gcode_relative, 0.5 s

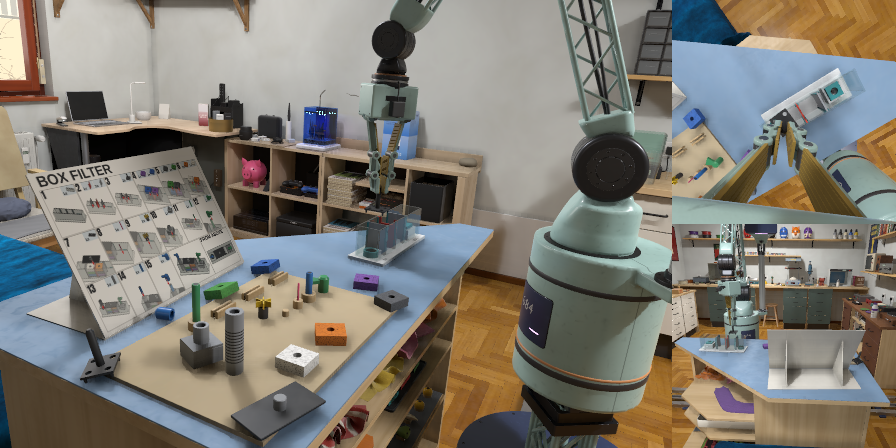R 466 -240 191, 2 1 -100, -97 -23 -2, 10. Base. Camera 751 1014 465, -14 -95 -29, -99 13 6

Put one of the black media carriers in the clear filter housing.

G91 G1 X-11.7 Y-4.3 Z-9.8 A0.2 B-0.4 C-4.0 S0.0
